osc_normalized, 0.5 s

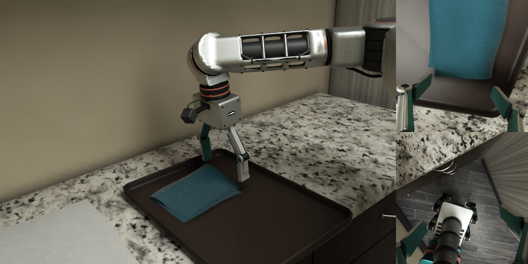R 418 29 1159, 0 0 -100, 51 -86 0, 144. L 443 599 954, 6 -8 -100, 73 69 0, 122. Camera -339 528 1376, 91 15 -39, 14 -99 -5

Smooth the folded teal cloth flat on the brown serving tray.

[0.000, 0.000, 0.000, 0.000, 0.000, 0.000, -1.00, -0.105, 0.011, 0.162, -0.015, 0.064, 0.354, -0.63]
